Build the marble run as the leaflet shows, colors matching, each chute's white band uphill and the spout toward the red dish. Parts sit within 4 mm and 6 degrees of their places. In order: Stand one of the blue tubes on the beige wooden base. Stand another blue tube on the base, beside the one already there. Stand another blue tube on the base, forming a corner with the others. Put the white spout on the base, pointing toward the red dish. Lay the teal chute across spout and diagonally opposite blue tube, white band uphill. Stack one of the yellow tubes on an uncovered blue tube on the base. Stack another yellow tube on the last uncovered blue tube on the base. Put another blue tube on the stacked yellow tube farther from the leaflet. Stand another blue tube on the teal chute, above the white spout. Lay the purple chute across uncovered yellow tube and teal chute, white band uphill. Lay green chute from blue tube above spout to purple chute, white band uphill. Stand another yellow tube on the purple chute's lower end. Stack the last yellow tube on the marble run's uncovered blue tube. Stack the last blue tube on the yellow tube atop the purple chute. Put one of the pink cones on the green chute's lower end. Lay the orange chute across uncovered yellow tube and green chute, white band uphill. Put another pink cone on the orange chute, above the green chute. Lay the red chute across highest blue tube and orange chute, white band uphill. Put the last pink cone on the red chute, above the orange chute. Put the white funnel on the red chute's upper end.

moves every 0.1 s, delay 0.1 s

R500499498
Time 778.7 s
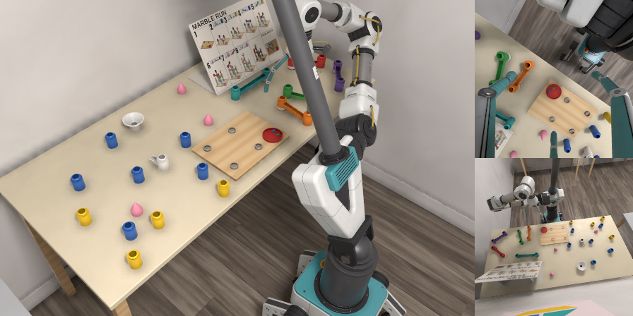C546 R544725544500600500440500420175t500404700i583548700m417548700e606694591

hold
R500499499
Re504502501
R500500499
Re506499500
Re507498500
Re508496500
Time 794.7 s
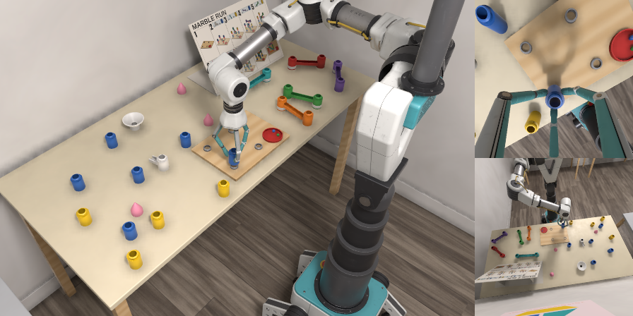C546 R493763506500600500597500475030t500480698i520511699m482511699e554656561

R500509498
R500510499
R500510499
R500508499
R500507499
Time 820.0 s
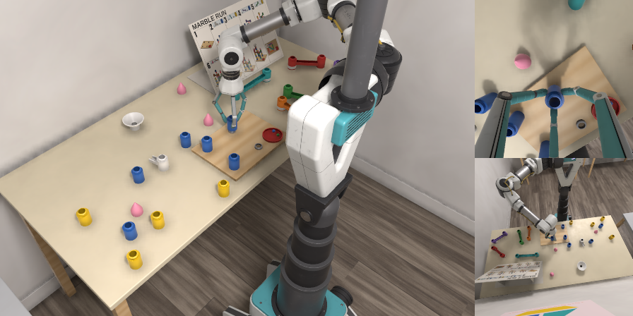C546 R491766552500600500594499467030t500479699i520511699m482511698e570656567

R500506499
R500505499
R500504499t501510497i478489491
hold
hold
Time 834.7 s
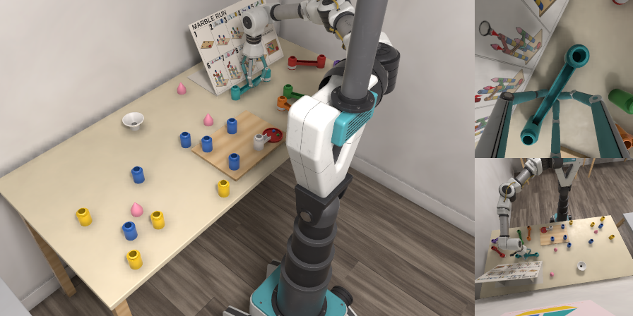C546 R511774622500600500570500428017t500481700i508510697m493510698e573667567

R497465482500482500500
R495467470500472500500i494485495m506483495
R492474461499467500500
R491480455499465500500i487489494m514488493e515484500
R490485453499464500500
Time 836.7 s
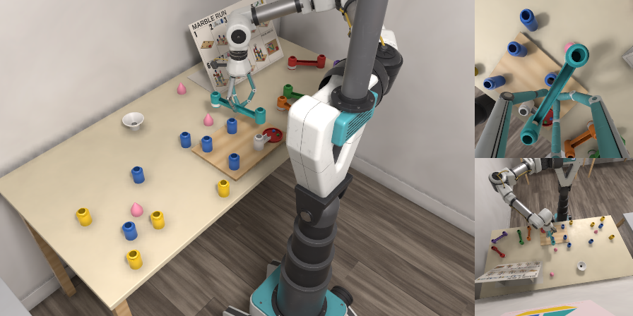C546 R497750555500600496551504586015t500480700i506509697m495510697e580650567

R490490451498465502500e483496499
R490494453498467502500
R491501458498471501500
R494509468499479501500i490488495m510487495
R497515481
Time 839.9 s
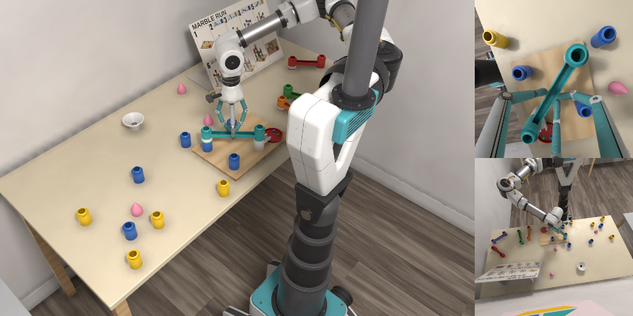C546 R492760531503600492496508600019t500477700i507511697m494511697e567655567

R500463495500501500500t500499499i507500501m491501501
R498460479501504500500t500496500i510502502m488502502
R495468460502507500500t500492500i512504501m488504501
R492484442503509500500t500491500i512505501m488504501e467490494
R490498433504510500500t500496500e456495492
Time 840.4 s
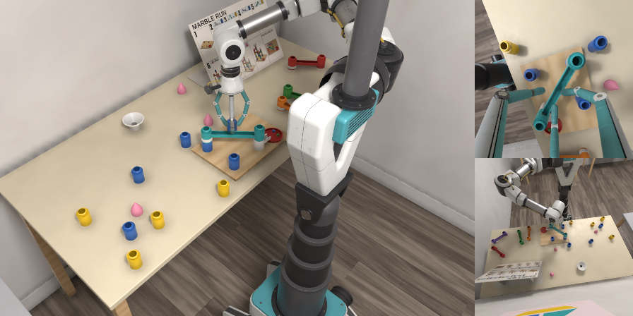C546 R492748526502600493499507600042t500470699i521514699m478514699e567650567

R490507428503510500500e448500488
R491511427503510500500
R491513427503510501500i501500500
R491514429503510501500
R493517439502509501500
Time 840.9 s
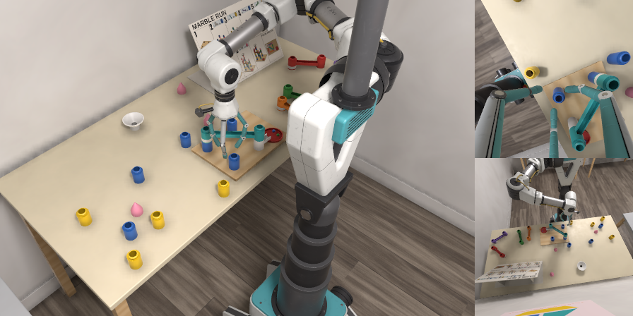C546 R487750498501600498514502599055t500465699i529517699m471517699e544650560

R494519453501507501500
R497519471
R499517486500502501500
R500511495
hold
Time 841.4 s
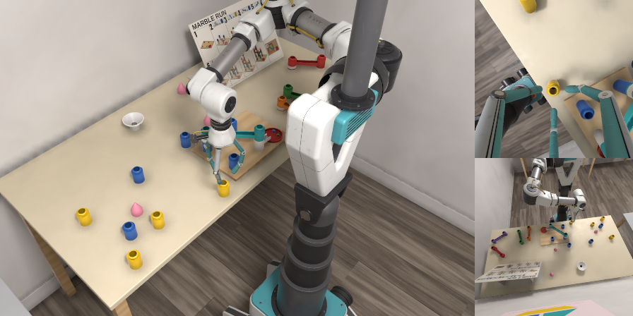C546 R485758480500600500523500597055t500465699i529517699m471517699e527656552

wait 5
R500500499
hold
hold
R500508499
R500518499
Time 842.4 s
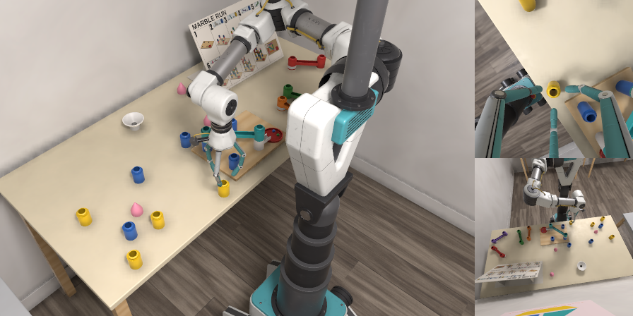C546 R485759480500600500523500597055t500465699i529517699m471517699e527657552

R500528499
R500532498
R500528499
R501521499t500503500i498499500m502499500
R500512499t500508500i493496500m507496500
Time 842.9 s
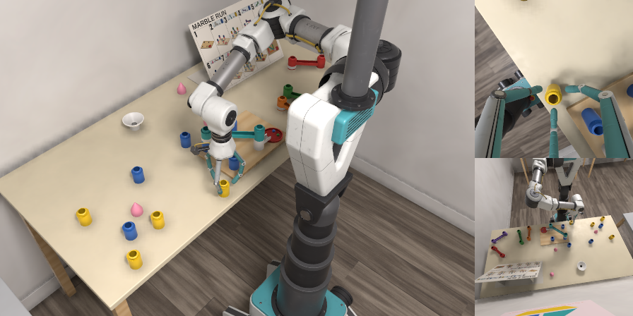C546 R485769480500600500523500597055t500465699i529517699m471517699e526663551

R500506499t500512500i490494500m510494500
Rt500506500i495497500m505497500
Rt500505499i494496499m506496499
Rt500510497i488493496m513492496
Rm512493496
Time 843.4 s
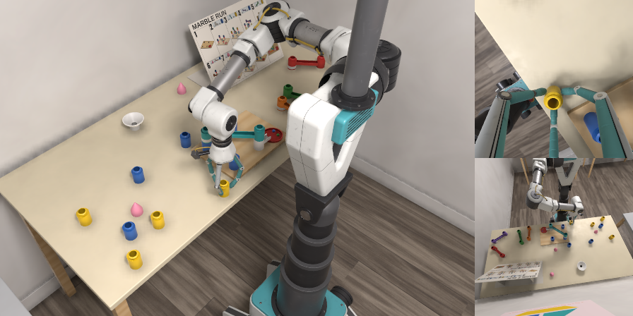C546 R485773480500600500523500597036t500476699i521512699m479512700e526666550

Rt500507498i492495497m509494497
Rt500509498i490494497m511493496
R500494498t500510497i488493496m513492495
R500484498
R501472504
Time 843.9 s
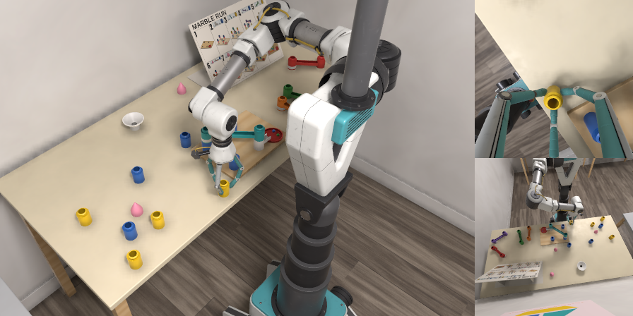C546 R485773480500600500523500597031t500478699i519511699m481511699e526665550

R504460513i487493496m513491496
R508455525
R512456535
R514460542
R515464546
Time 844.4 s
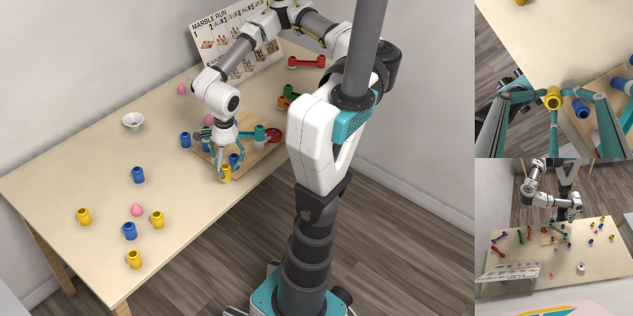C546 R487758487499600500523500597031t500478698i519511698m481511699e534656556

R515471544
R513482540
R510495530501500499500
R505507517
R502512506
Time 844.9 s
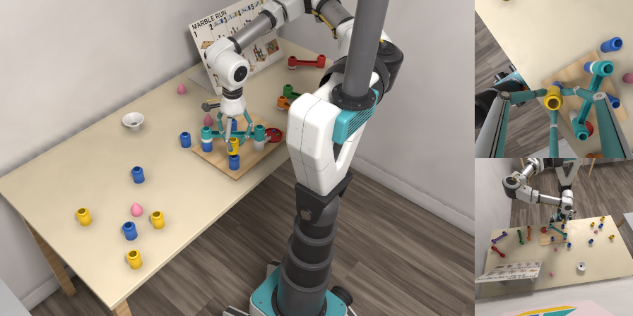C546 R493748505499600500523500597031t500478698i519511698m481511699e553649564

R500511500
R500507499
hold
hold
hold
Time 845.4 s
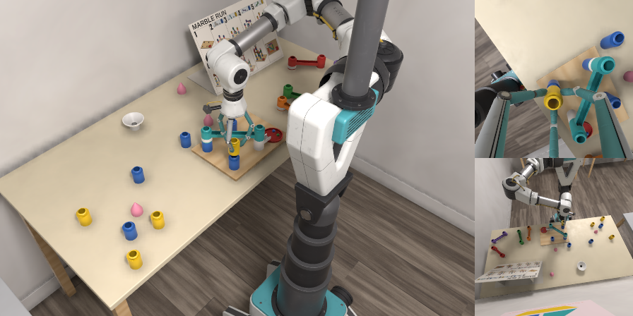C546 R493752507500600500523500597031t500478698i519511698m481511699e554651564

hold
R500503498
R500507498
R500510498
R500510499
R500509499
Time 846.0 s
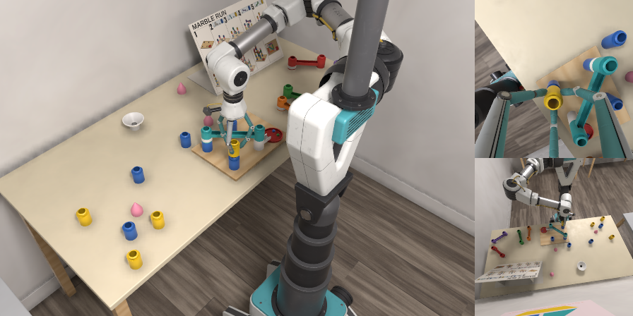C546 R493754507500600500523499597031t500478698i519511698m481511699e553652564

R500508499
R500507499
R501506498
hold
hold
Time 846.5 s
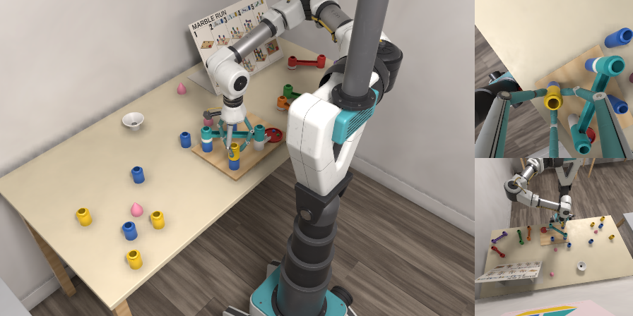C546 R493758507500600500523499597031t500478698i519511698m481511699e553655564

R500500499
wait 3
R500499499t500507498i491495497m510493496
R500498499t500502499i497498499m504498499
Rt500499500i501500500m499500500
R500497498t500499500i501501500m499501500
R500495498t500499500i501501500m498501500
R500492498t500498500i502501500m498501500
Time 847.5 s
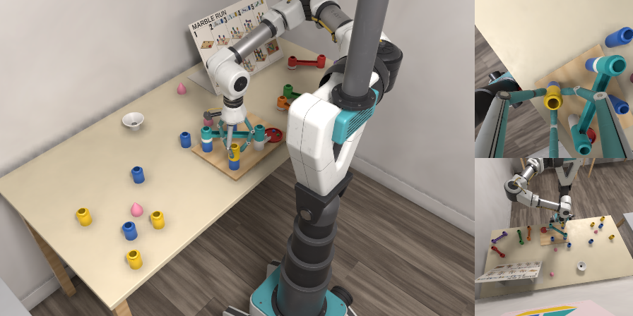C546 R493758507500600500523499597035t500476698i520512699m479512699e553655564

R500479499t500494500i505503500m495503500
R498466497500501500500t500491500i508504500m493504500
R487462486500503500500t500493501i507504501
R474468472500506500500t500496501m496502500
R462482460500508500500e449493481
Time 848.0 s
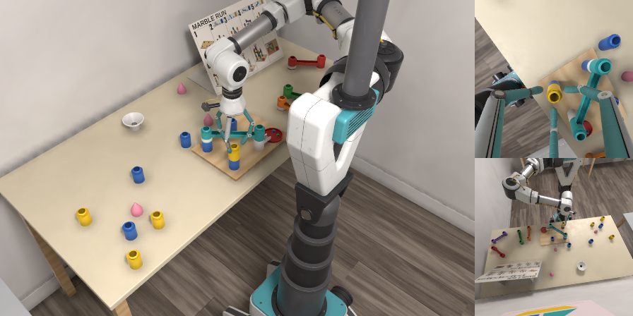C546 R491748505500600500525500597053t500467699i528517699m471517699e553651564

R456494454500509500500
R454502451500509500500
R453506450500509500500
R453507450500509500500
R453508450500510501500
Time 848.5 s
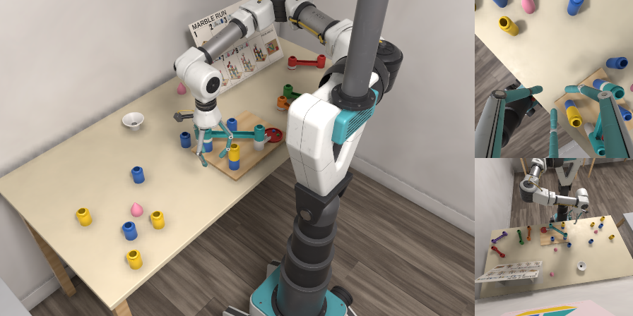C546 R475746488501600500536499593055t500466699i529517700m470517699e529650553

R454508450500510501500
R454507450500509501500
R453507450500509501500e456510453
R453507450500509501500e459510451
R453508451500509501500e463511450
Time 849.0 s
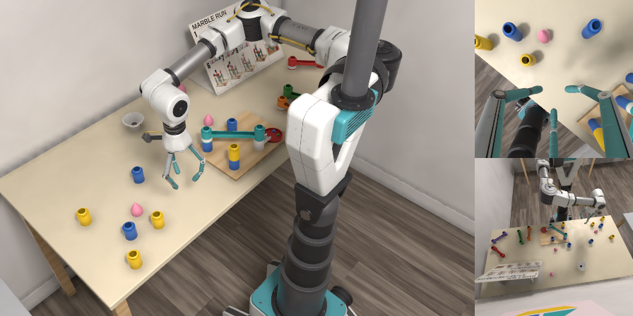C546 R455750468501600500548499588055t500466699i529517700m470517699e508656535

R455510452500509501500
R461513459500508502500
R471517468500506502500
R483518481
R492515491
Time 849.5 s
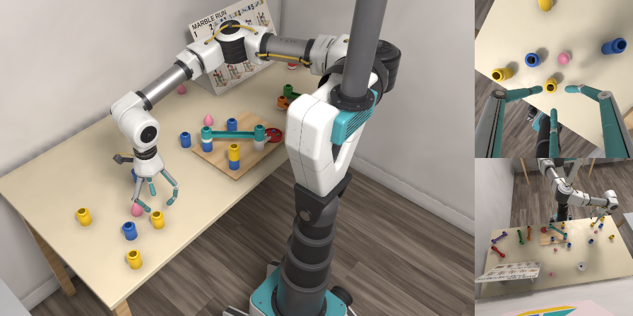C546 R437756449501600500559499581055t500466699i529517700m470517699e494661514

R498510497
hold
hold
R501500500500500500500
hold
hold
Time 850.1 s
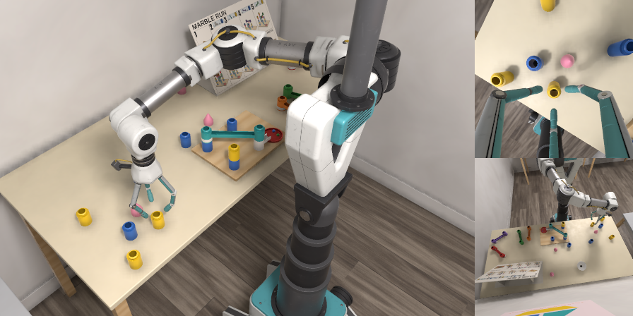C546 R435759448500600500559500581055t500466699i529517700m470517699e493664512

R501507500
R501517500
R501527499
R500532499
R500528499
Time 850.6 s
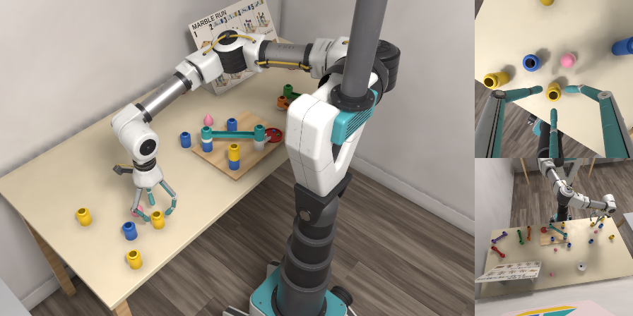C546 R435765448500600500559500581055t500466699i529517700m470517699e493667511

R501521499t500503500i497498500m502499500
R501512499t500508500i493496500m507496500
Rt500512500i489494500m510494500
R500502499t500505500i495497500m510495500
Rt500505500i495497500m504498500
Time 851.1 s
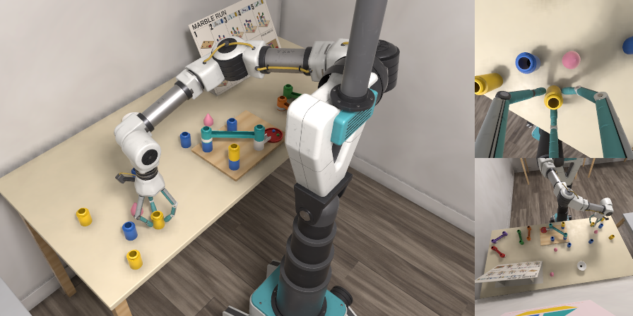C546 R435773448500600500559500581036t500476700i521512700m478513699e493672509

Rt500502500
Rt500507498i491495497m506496498
Rt500510497i486492495m513493496
Rt500512496i485491494m515492495
R501494499
R501483499t500510497
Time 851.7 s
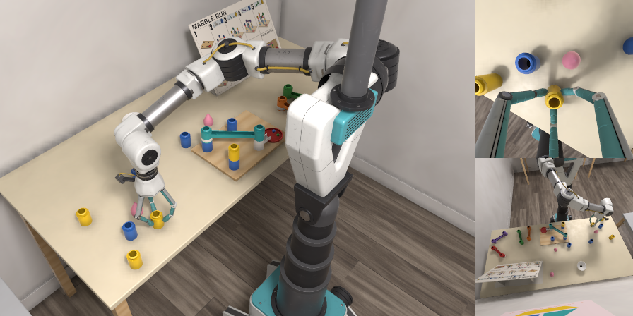C546 R435773448500600500559500581031t500478699i519511699m480511699e493672509

R504471506
R511462519i485491495
R519462535
R526468547
R529474553t500510497i484490494m515492495
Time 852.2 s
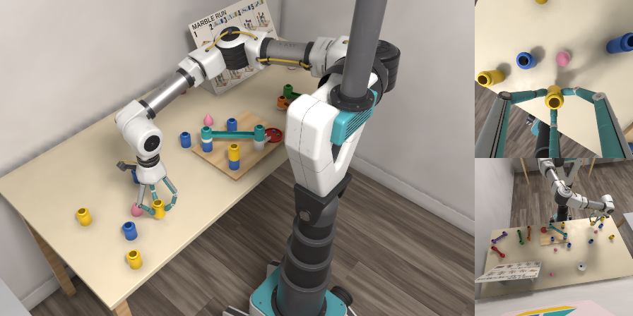C546 R437764451500600500559500581031t500479699i519511699m481511699e496665517

R531478555
R531480556m516493495
R532480556
R531480556
R531480556i485491495m514493496
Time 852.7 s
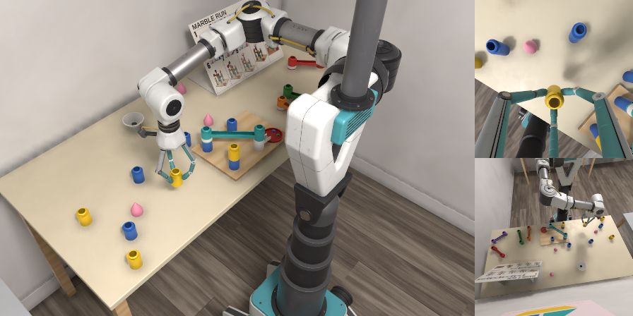C546 R450753476499600500559500581031t500479699i519511699m481511699e511657538

R531481555
R531481555
R531481555
R530481556
R530480556
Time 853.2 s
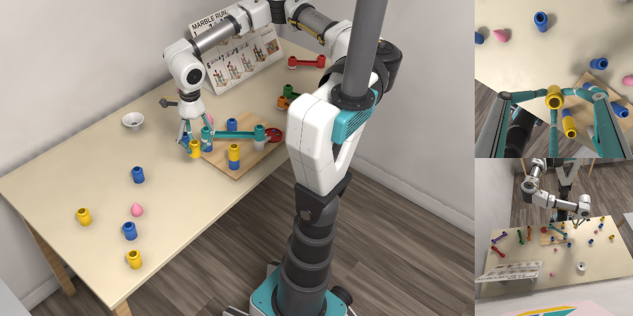C546 R463745500499600500559500581031t500479699i519511699m481511699e531651554

R531481555
R531481555t500509498m515494495
R531482555
R531484556
R531488557
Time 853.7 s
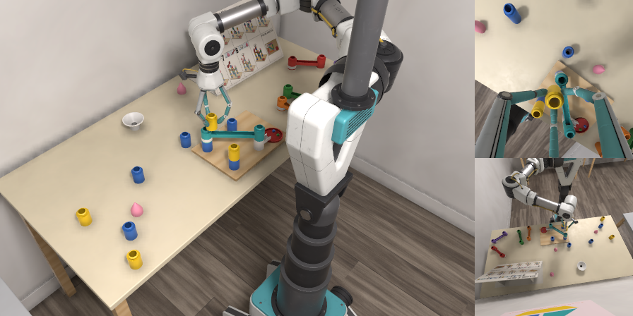C546 R476738524499600500559500581031t500479699i519511699m481511699e554648564

R531496556
R530508554
R526522545
R518534532
R510538518e508514501
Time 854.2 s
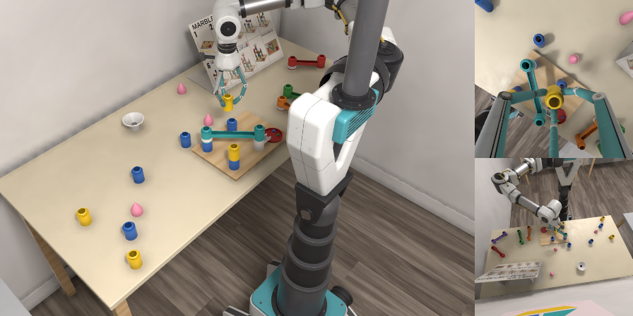C546 R489738548500600500559500581031t500479699i519511699m481511699e574649567

R504533507
R501523501
R500513499i484492495
R501508498
hold
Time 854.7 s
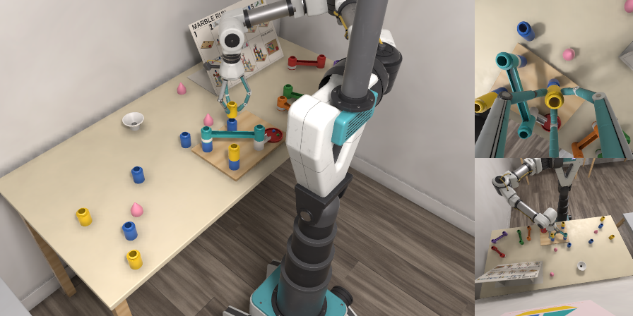C546 R491751553500600500559500581031t500479699i519511699m481511699e575654567

hold
hold
hold
R499502498
R499506498
R499509498
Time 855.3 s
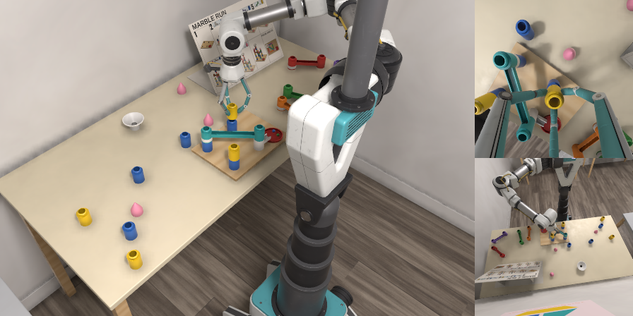C546 R491753552500600500559500581031t500479699i519511699m481511699e575654567

R499510498
R500509498
R500508498
R500507499
R500506499
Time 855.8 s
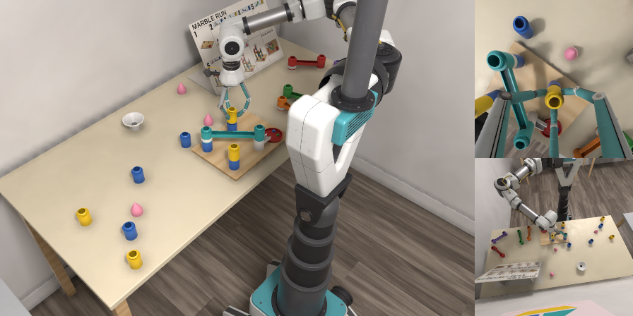C546 R491757552500600500559500581031t500479699i519511699m481511699e574656567

hold
hold
hold
Rt500507498i487494496m511496497
R500498499t500502499i496498499m504499499
R500497499t500499500i501500500m499500500
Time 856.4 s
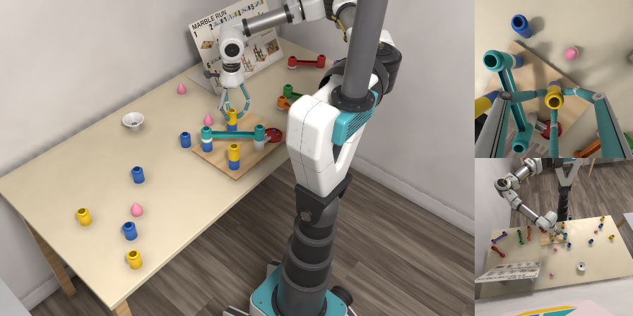C546 R491758552500600500559500581031t500479699i519512699m481511699e574657567

Rt500499500i501500500m499501500
R500495499t500498500i501501500m499501500
R500491498t500498500i502501500m498501500
R500477498t500494500i505503500m495503500
R497464496t500491500i508505499m492504500
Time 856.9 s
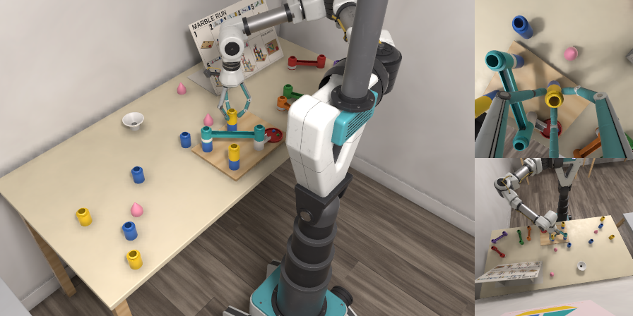C546 R491757552500600500559500581038t500475699i522513700m479513699e574657567

R484460487t500492501i507504500
R468466474i504502500m496502500e468486497
R453479464e450490494
R445490458
R443498456
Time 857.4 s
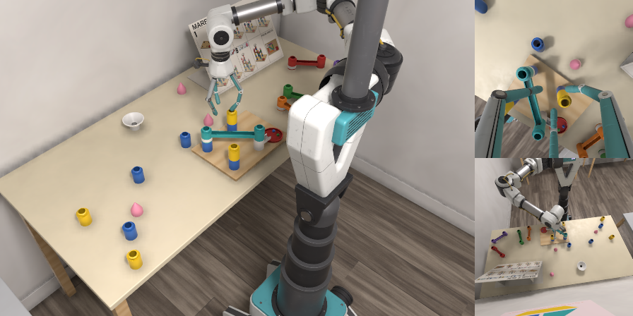C546 R482744546500600500559500581055t500466700i530517699m471517699e566651567

R443501455
R443502456
R443502456
R442502456500501501500
R442502455
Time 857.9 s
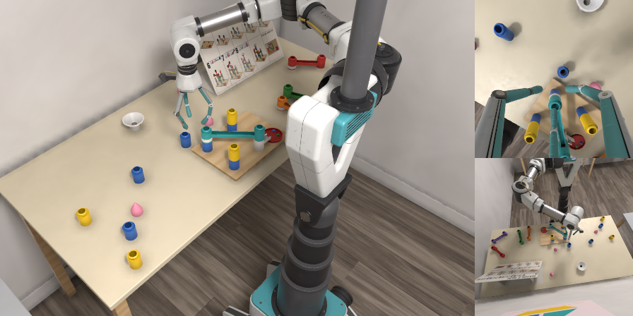C546 R456745527501600500559499580055t500466700i530517699m471517699e539653559

R443502456e443504463
R443502456e444506459
R443502456
R443504456
R444509456
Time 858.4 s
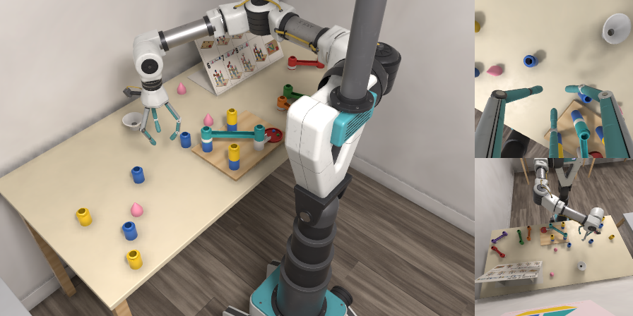C546 R432746509501600500560500580055t500466700i530517699m471517699e515655542

R447516458
R458524467
R472529477
R485527489
R495521495
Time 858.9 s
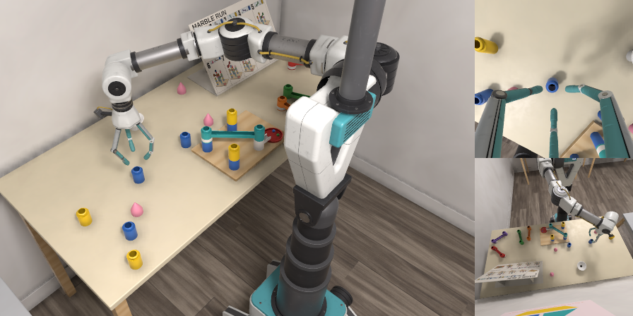C546 R414753495501600500560500580055t500466700i530517699m471517699e497663521

R499512498
hold
hold
hold
hold
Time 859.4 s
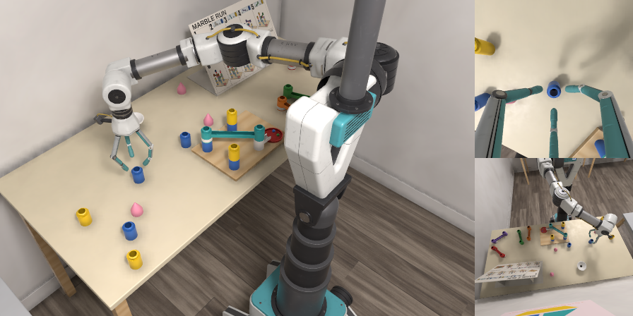C546 R412759494500600500560500580055t500466700i530517699m471517699e496666519

R500508499
R500517499
R501528499
R501532498
R501528499
R500521498t500503500i498499500m502499501
